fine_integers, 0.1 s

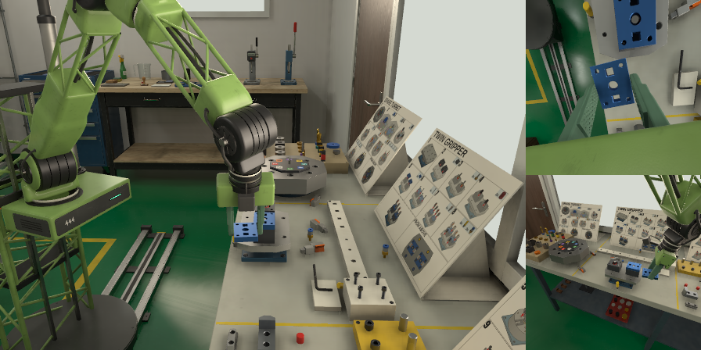R 835 -180 120, -11 23 -97, 89 45 0, 50. Camera 1154 -875 535, -35 87 -35, 93 37 0
83486,-17984,12003,-15261,-24842,-1982,4955

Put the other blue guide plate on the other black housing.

82846,-14254,16203,-15593,-24653,-2025,4055
